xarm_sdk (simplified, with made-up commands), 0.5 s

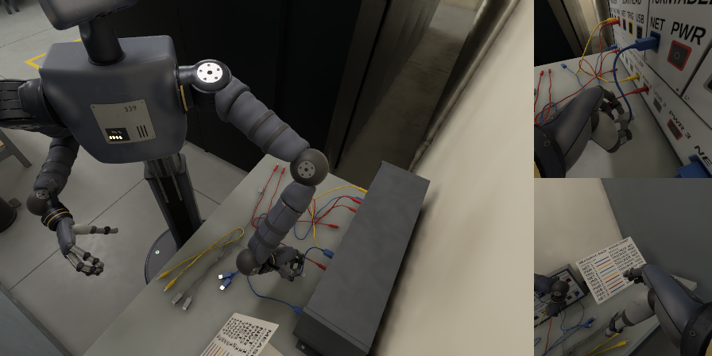R 314 -115 242, 22 86 -46, 97 -14 20, 96, tips 15 -12 123, 21 106 124, 4 106 125, -13 107 122, -28 104 102. L 421 412 56, 34 39 -86, 71 -70 -4, 5, tips 18 -33 107, 18 -60 109, 7 -45 63, -10 -42 56, -22 -41 51. Base. Camera 749 209 979, -62 16 -77, 22 98 3
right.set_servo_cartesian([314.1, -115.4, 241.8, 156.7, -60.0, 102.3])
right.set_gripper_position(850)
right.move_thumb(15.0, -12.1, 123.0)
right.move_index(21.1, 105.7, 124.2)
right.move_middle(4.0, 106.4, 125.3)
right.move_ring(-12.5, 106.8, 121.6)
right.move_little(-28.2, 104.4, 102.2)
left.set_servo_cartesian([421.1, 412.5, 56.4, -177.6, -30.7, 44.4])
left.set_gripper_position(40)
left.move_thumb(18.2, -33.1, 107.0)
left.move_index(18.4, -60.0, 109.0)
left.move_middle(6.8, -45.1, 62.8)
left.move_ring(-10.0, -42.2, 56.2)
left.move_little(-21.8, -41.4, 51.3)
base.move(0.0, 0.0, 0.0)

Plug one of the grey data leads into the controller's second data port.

right.set_servo_cartesian([314.8, -115.7, 241.8, 156.8, -60.0, 102.2])
right.move_thumb(14.9, -12.0, 123.1)
right.move_index(21.1, 105.6, 124.3)
right.move_middle(3.9, 106.3, 125.3)
right.move_ring(-12.6, 106.7, 121.6)
right.move_little(-28.2, 104.3, 102.2)
left.set_servo_cartesian([427.5, 428.6, 54.7, -177.0, -31.2, 41.8])
left.set_gripper_position(0)
left.move_thumb(20.8, -57.1, 90.4)
left.move_index(23.5, -35.7, 90.5)
left.move_middle(6.8, -45.1, 62.7)
left.move_ring(-10.4, -41.7, 56.6)
left.move_little(-21.1, -40.6, 51.9)
